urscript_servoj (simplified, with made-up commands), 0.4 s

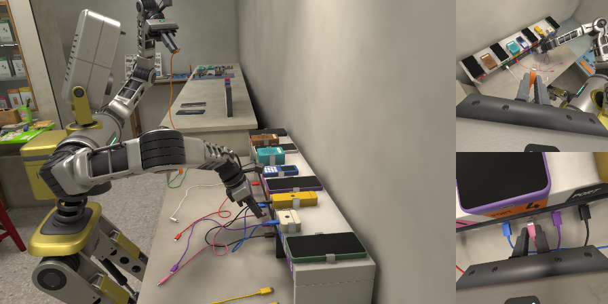R joints 110 28 -124 102 72 -56 85, 536 -124 62, 48 -2 -87, -5 -100 0, 15. L joints 135 58 -60 88 127 -108 7, 317 243 529, 43 -56 -71, -79 -61 0, 11. Torso joints 332. Base. Camera 393 -988 610, 7 93 -37, 99 -10 -6
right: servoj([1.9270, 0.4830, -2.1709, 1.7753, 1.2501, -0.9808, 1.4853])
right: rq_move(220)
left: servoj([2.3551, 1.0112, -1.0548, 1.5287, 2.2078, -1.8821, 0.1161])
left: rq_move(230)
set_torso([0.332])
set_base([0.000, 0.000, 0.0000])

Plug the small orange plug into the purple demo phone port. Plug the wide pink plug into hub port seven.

right: servoj([1.9220, 0.4791, -2.1679, 1.7577, 1.2565, -0.9776, 1.4714])
right: rq_move(255)
left: rq_move(255)
set_base([0.000, 0.000, -0.0002])
